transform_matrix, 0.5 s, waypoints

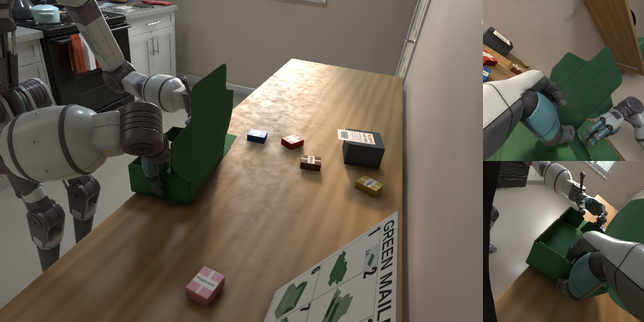R 663 -184 888, 0 0 -100, -16 99 0, 13, tips 21 45 151, 30 79 153, 6 78 153. L 634 73 941, 12 -98 -13, -97 -9 -20, 46, tips 24 -26 153, 30 -92 154, 6 -93 154. Base. Camera 1086 -780 1416, -29 80 -52, 92 38 7
right matrix: -0.987 -0.163 -0.002 0.663 -0.163 0.987 0.002 -0.184 0.002 0.002 -1.000 0.888; gripper: 0.013; thumb: 0.021 0.045 0.151; index: 0.030 0.079 0.153; middle: 0.006 0.078 0.153
left matrix: -0.187 -0.975 0.121 0.634 -0.156 -0.093 -0.983 0.073 0.970 -0.203 -0.135 0.941; gripper: 0.046; thumb: 0.024 -0.026 0.153; index: 0.030 -0.092 0.154; middle: 0.006 -0.093 0.154
base: 0.000 0.000 0.000

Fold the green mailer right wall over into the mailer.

right matrix: -0.987 -0.163 -0.001 0.663 -0.163 0.987 0.002 -0.183 0.001 0.002 -1.000 0.888; gripper: 0.009; thumb: 0.022 0.048 0.151; index: 0.030 0.078 0.153; middle: 0.006 0.077 0.153
left matrix: -0.154 -0.981 0.116 0.633 -0.148 -0.094 -0.985 0.074 0.977 -0.169 -0.131 0.935; gripper: 0.007; thumb: 0.024 -0.054 0.146; index: 0.030 -0.073 0.151; middle: 0.006 -0.083 0.152
